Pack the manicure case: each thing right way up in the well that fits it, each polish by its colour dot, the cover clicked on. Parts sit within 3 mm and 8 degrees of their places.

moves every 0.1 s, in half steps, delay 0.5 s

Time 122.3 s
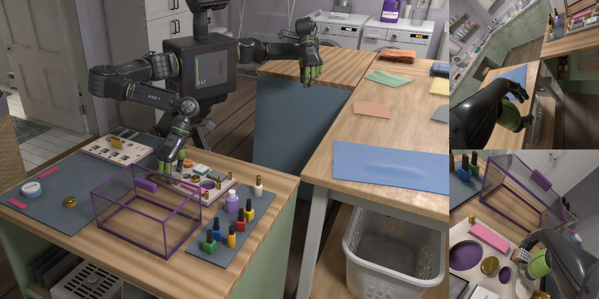C530 R462665491500600500444500417023t514528624i524565625m507566625r490543556l478541551e403600531 L581623601500600499480501598032t515477624i524430625m507430625r490459566l479461560e599615686

hold
R499496502
hold
hold
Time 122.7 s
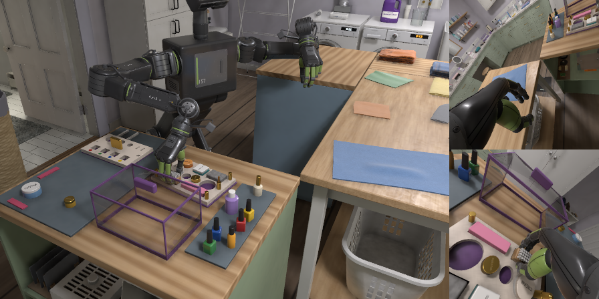C530 R462666491500600500444500417023t515528624i524565625m507565625r490543556l478541551e404600531 L581623601500600499480501598032t515477624i524430625m507430625r490459566l479461560e598614687

hold
Rt501511497i499496499m499495498
Rt499500500i500499500m500499500
Rt500498500i500502500m500502500
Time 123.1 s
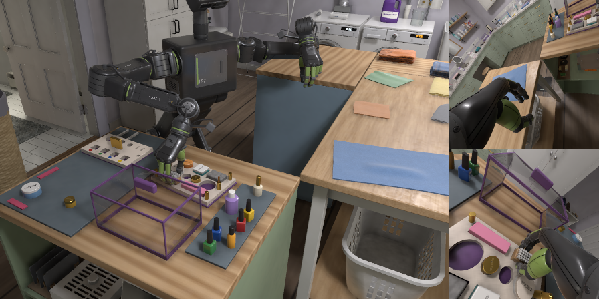C530 R462666491500600500444500417023t515527624i524565625m507565625r490543556l478541551e404600531 L581623601500600499480501598032t515477624i524430625m507430625r490459566l479461560e598614687

Rt500496500i500504500m500504500
hold
Ri500502500m500502500
Rm500501500r500499502l500500503
Ri500501500m500501500r500498506l500499503
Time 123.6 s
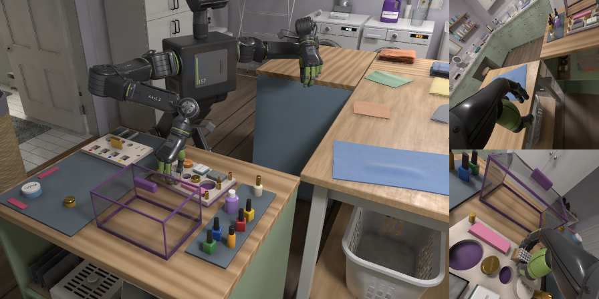C530 R462665491500600500444500417025t515526624i524566625m507566625r490543556l478541551e404600531 L581623601500600499480501598032t515477624i524430625m507430625r490459566l479461560e598614687

R499494502r500499504l501498506
R498486504l500499504
R498478504r500500502l500500503
R499470502l500500502
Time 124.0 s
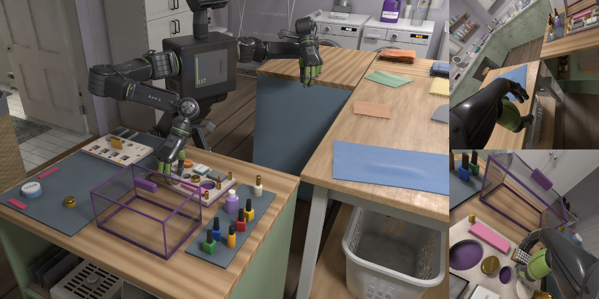C530 R462665491500600500444500417031t515523624i524569625m507569625r490543556l478541551e404600531 L581623601500600499480501598032t515477624i524430625m507430625r490459566l479461560e598614687

R500462500
R500456500r500500502
R499458502l500500501
R499462502r500500502l500500501
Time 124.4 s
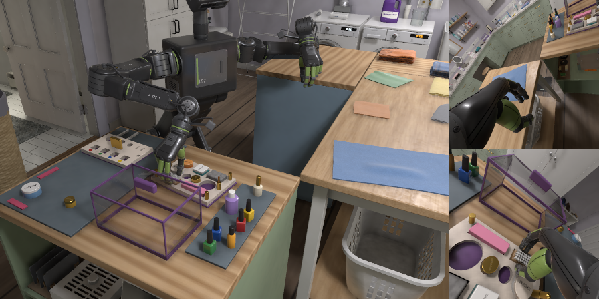C530 R462664491500600500444500417033t515523624i524570625m507570625r490542561l478540556e403600531 L581623601500600499480501598032t515477624i524430625m507430625r490459566l479461560e598614687

R498468499
R498474499r500499501
R497484501r500499501l501499501
R499492502
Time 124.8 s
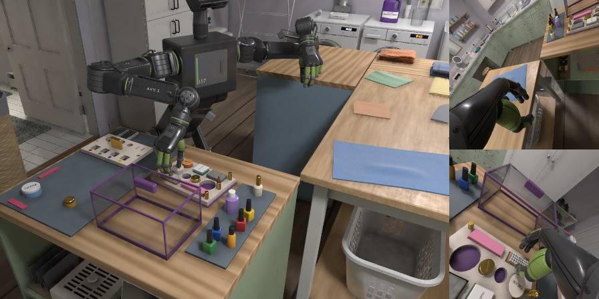C530 R462656491500600500444500417033t515523624i524570625m507570625r490541563l478540558e403598531 L581623601500600499480501598032t515477624i524430625m507430625r490459566l479461560e598614687

hold
hold
hold
Rt500499500i499502501
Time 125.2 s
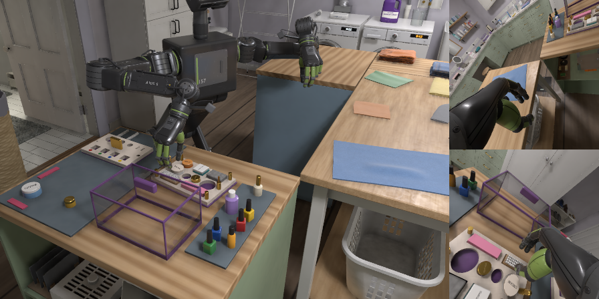C530 R462650491500600500445500417033t515523624i524570625m507570625r490541565l478540559e402596532 L581623601500600499480501598032t515477624i524430625m507430625r490459566l479461560e598614687

Rt500492502i498511503m499492496
Rt500479502i497523502m498477477
Rt500472500i495525500m499476462
Rt500474497i495522497m498485462
Ri495516496m500494475
Rm501498487
Ri497503498m501499493
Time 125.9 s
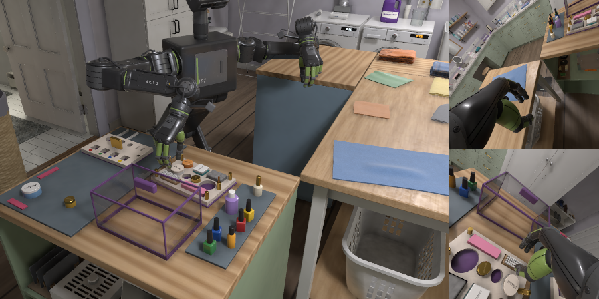C530 R462649491500600500444500417036t515521625i523574626m506569624r490540566l479539560e402595532 L581623601500600499480501598032t515477624i524430625m507430625r490459566l479461560e598614687

Ri497501499
R495498502i498499500
R488498504
R478498506500496500500t500503501i500497501
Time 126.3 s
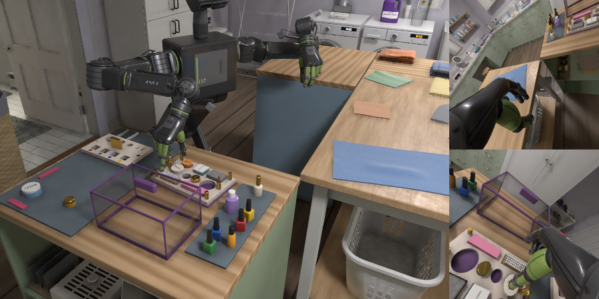C530 R462649491500600500444500417068t515491624i518602625m505545581r490540566l479539560e402596532 L581623601500600499480501598032t515477624i524430625m507430625r490459566l479461560e598614687

R469498507500494500500e471500514
R459498509500492500500t501504501i500493501 L497498501
R447496513500490500500t500505501
R436496513500488500500t500511500i500492500
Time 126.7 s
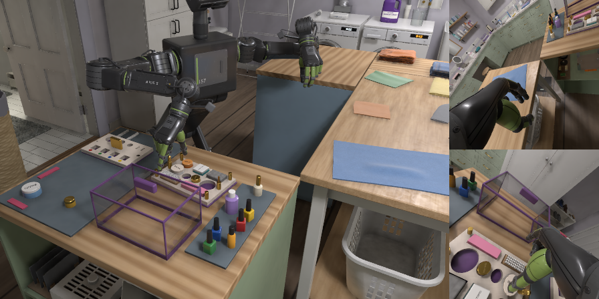C530 R462649491500600500444500417071t515488623i515605624m506544575r490540566l479539560e402596532 L581623601500600499480501598032t515477624i524430625m507430625r490459566l479461560e598614687

R427496515500486500500t500505500i500494500
R419496514499486502500t500510499i500494500
R414496510499484502500t500505500i500493501
R413498501500484500500t500512500i500488500
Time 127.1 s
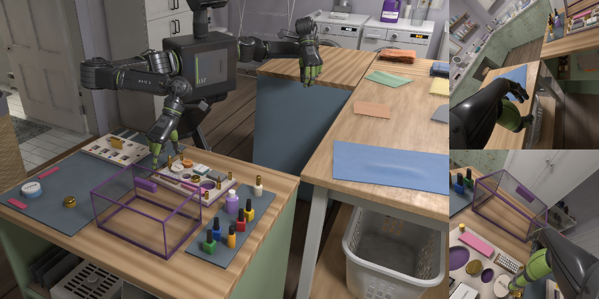C530 R456649492500600500448500415066t515491624i515601625m506544574r490540566l479539560e395596535 L581623601500600499480501598032t515477624i524430625m507430625r490459566l479461560e598613687

R412498492500484500500t500505500i500494500
R413498481500484500500t500502500i500499500e457548562
R415500470500484500500t500507500i500494500m500500499l500501499e471542551
R423500460500484500500t500503500i500495500m500500499l500501500
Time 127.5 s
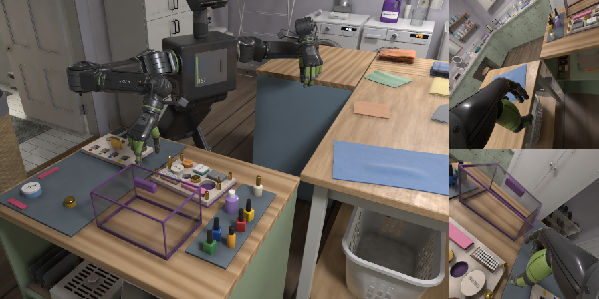C530 R440649495500600500457500410052t515500625i515592625m506544574r490540566l479539560e379604546 L581623601500600499480501598032t515477624i524430625m507430625r490459566l479461560e598614687

R432498450499486502500t500504500m501500500
R438500444499488502500t500503500i500497500m500500501
R445498439499488502500
R446500437500488500500t500504500l500499500
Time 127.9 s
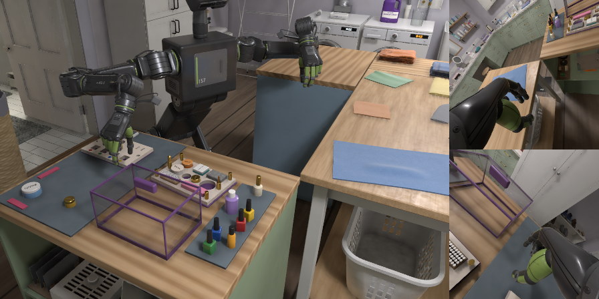C530 R421649493500600500468500405040t515509624i515584625m506544574r490540566l479539560e367614560 L580623601500600499480501598032t515477624i524430625m507430625r490459566l479461560e598614687

R446502437498488499500t500504499i500495499m500500499
R452508443497490501500t501512498i501487498m500500497r500500498l500500498
R461516452497494501500t500503500i500496500m500500499r499500500l500500499
R476524464498496499500t499498501i499504501m500500501r500500501l500500501
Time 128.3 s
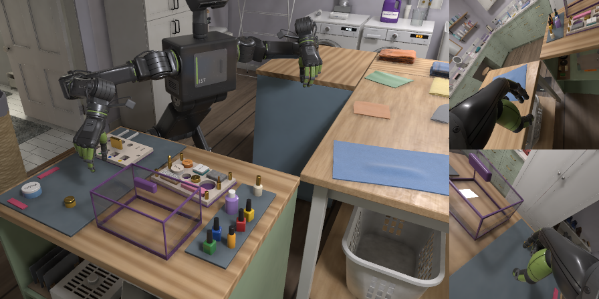C530 R405649482500600500479500402032t515514625i515578625m507544574r490540566l479540560e364617565 L580623601500600499480501598032t515477624i524430625m507430625r490459566l479461560e598614687

R488532478t499494501i499508501l500500501
R496528488499498502500r500500501
R500520496
R500510500
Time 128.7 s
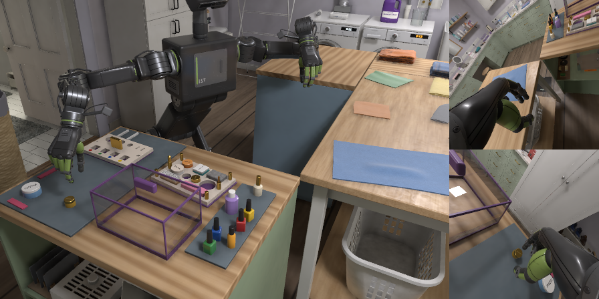C530 R393650468500600501488501401023t515520624i516572625m506544573r490540565l479539559e366614561 L580623601500600499480501598032t515477624i524430625m507430625r490459566l479461560e598614687

hold
hold
hold
hold
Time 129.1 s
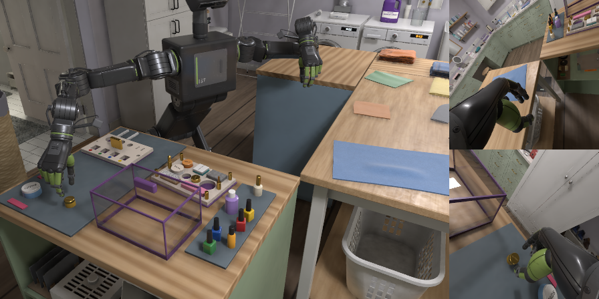C530 R389657462500600501490500400026t515518624i515575625m506544574r490540566l479539560e368613559 L580623601500600499480501598032t515477624i524430625m507430625r490459566l479461560e598614687

hold
hold
hold
R504496502
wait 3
R501502503e500514500 Le502510494
R501508503
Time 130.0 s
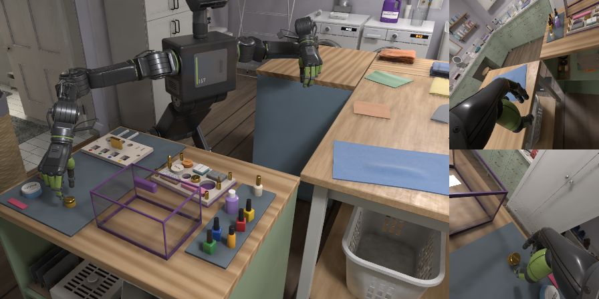C530 R389658462499600500490500400027t515518624i515576625m506544574r490540566l479539560e368613559 L580623601500600499480501598032t515477624i524430625m507430625r490459566l479461560e598614687

R502514501
R503518499
R502524501
R501522503
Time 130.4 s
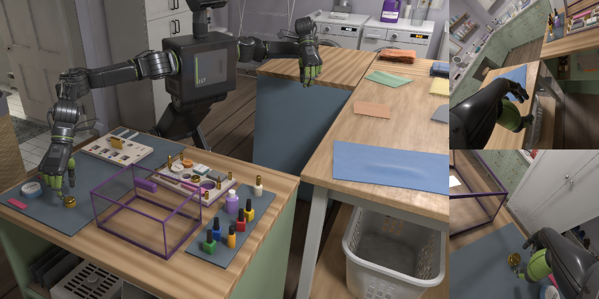C530 R389658462499600500490500400027t515518624i515576625m506544574r490540566l479539560e368613559 L580623601501600499480501598032t515477624i524430625m507430625r490459566l479461560e598614687

R501516503
R501510503
R502504501
hold
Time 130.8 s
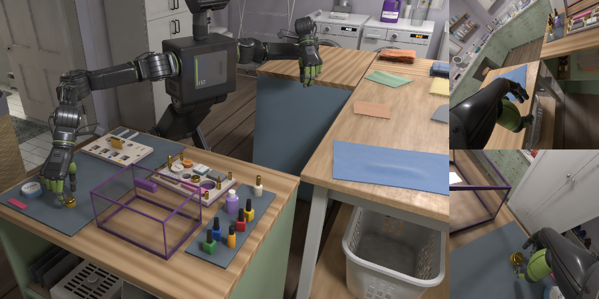C530 R389663462499600500490500400027t515518624i515576625m506544574r490540566l479539560e368614558 L580623601500600499480501598032t515477624i524430625m507430625r490459566l479461560e599615686

hold
Rt500507500i500494500
Rt500513500i500488500
Ri500488500
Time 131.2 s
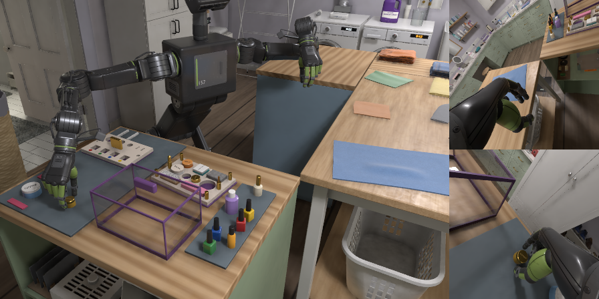C530 R389666462499600500490500400027t515518624i515576625m506544574r490540566l479539560e368614558 L580623601500600499480501598032t515477624i524430625m507430625r490459566l479461560e599615686

Rt500504499i500497499
Rt501508498i501492498m500500498r500500498l500500498
Rt501514496i502486496m500500497r500500497l501500497
Rt502516495i503484495
Rt502517495i503484495m500500497r500500497l501501497
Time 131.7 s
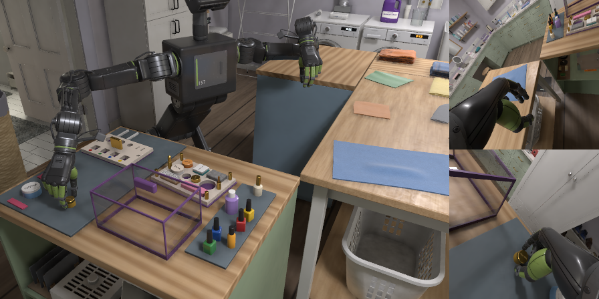C530 R389667462499600500490500400019t515523625i515571626m506544574r490540566l479539560e368614558 L580623601500600499480501598032t515477624i524430625m507430625r490459566l479461560e599615686

Ri502484495m500500497r500500497
Rm500500497l500500498
Rm500500497r500500497l500500498
hold
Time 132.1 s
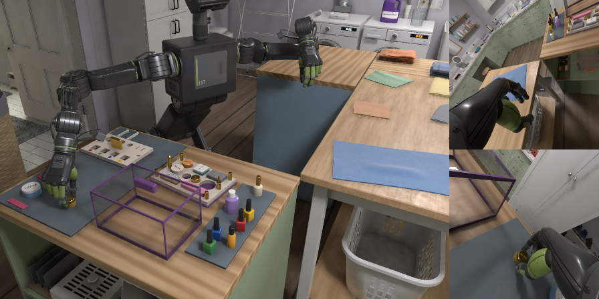C530 R389667462499600500490500400013t515527624i515567625m506544572r490540564l479539557e368614558 L580623601500600499480501598032t515477624i524430625m507430625r490459566l479461560e599615686

Rm500500497r500501497l500501498
R501496503
R499488502m500500497r500501498l500501498
R499480502
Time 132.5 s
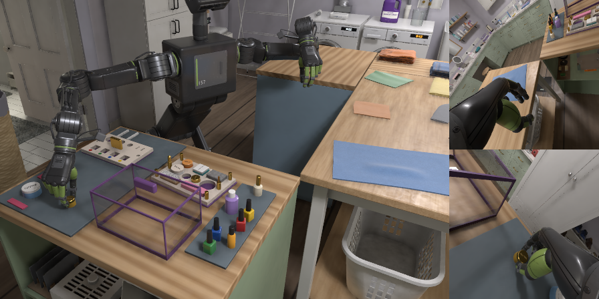C530 R389667462499600500490500400013t515528624i515566625m506544569r490540561l479540555e368614558 L580623601500600499480501598032t515477624i524430625m507430625r490459566l479461560e599615686

R499468502
R500456504t501517495m500501498r500501499l500501499
R506442511
R515438521
R531448545501500498500r499502499
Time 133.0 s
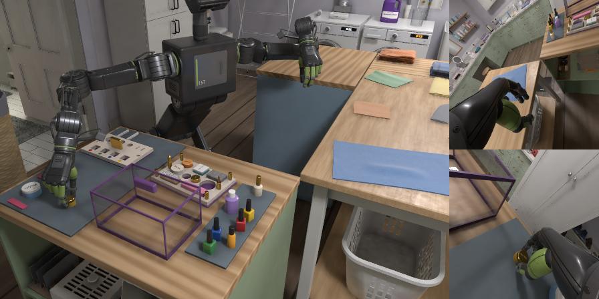C530 R389666462499600500490500400013t515528624i515566625m506544565r490541558l478541552e368614558 L580623601500600499480501598032t515477624i524430625m507430625r490459566l479461560e599615686

R546464567
R552480578e482524534
R552492580e484526533
R554496578e489520528
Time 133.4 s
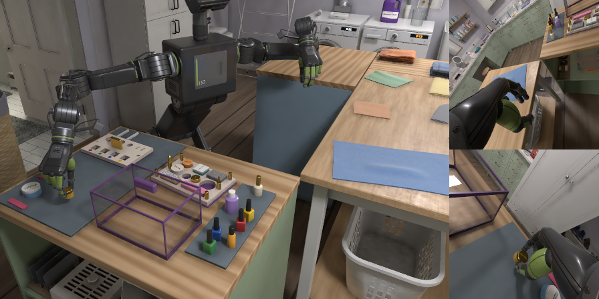C530 R390657462499600500490500400013t515528624i515566625m506545563r490542556l478542551e367614559 L580623601500600499480501598032t515477624i524430625m507430625r490459566l479461560e599615686

R559494578
R565494572
R572496562
R583496549
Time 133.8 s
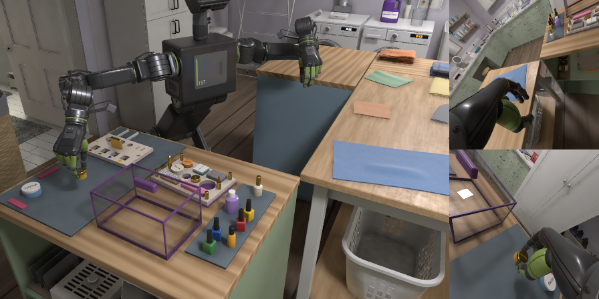C530 R398649475500600500490500400013t515528624i515566625m506545562r490543556l478542551e364618565 L580623601500600499480501598032t515477624i524430625m507430625r490459566l479461560e599615686

R589496536
R593496525
R596498514
R597498501
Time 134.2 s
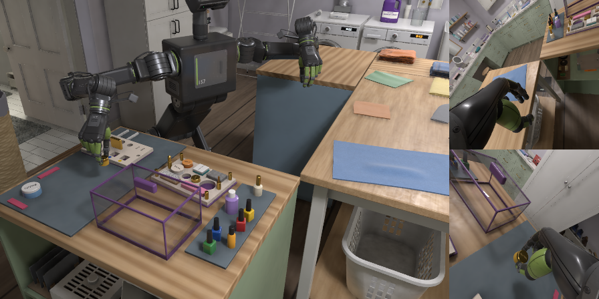C530 R410648492500600500490500400013t515528624i515566625m506545562r490543556l478542551e362621570 L580623601500600499480501598032t515477624i524430625m507430625r490459566l479461560e599614686

R596498494
R596498494
R597498495
R595500496500498500500e577462443
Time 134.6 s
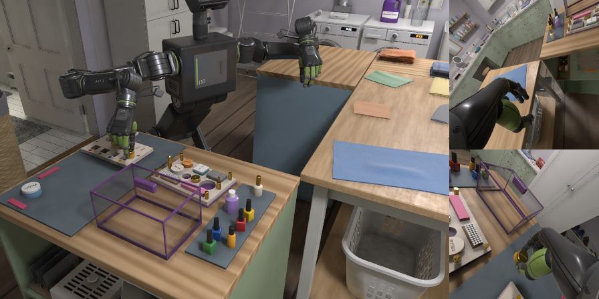C530 R429647500500600500490500400013t515528624i515566625m506545562r490543556l478542551e366615561 L580623601501600499480501598032t515477624i524430625m507430625r490459566l479461560e599614686

R584508496e573468454
R564526496e557484467
R541546500
R517550501
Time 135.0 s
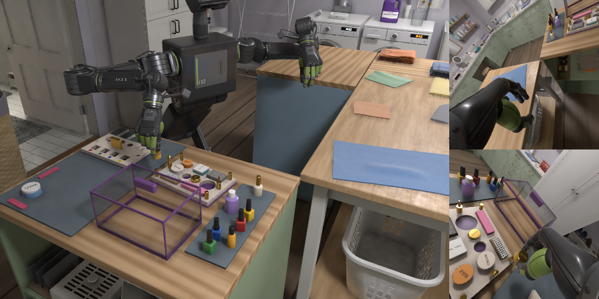C530 R450647500500600500490500400013t515528624i515566625m506545562r490543556l478542551e379605546 L581623601501600499480501598032t515477624i524430625m507430625r490459566l479461560e599614686

R504542502
R497532501
R497520501
R497510501
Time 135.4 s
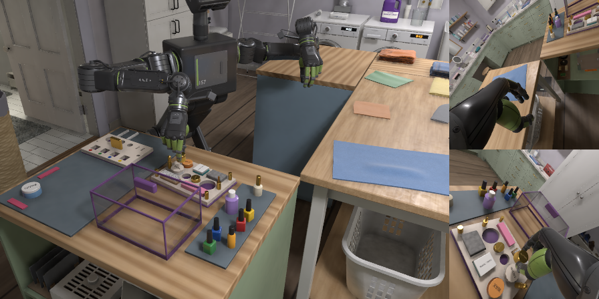C530 R469650498500600501491501400013t515528624i515566625m506545562r490543556l478542551e395599535 L581623601500600499480501598032t515477624i524430625m507430625r490459566l479461560e599615686

hold
hold
hold
hold
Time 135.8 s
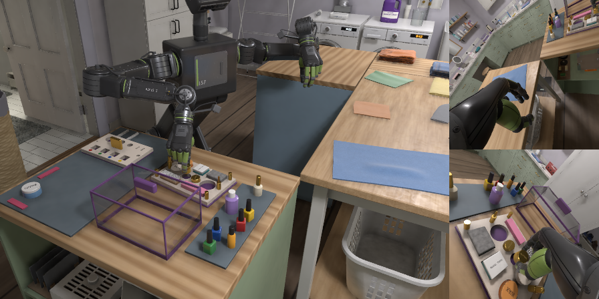C530 R472660498500600501491501400013t515528624i515566625m506545562r490543556l478542551e398602533 L581623601500600499480501598032t515477624i524430625m507430625r490459566l479461560e599615686

hold
Rt500517495
R497498501
hold
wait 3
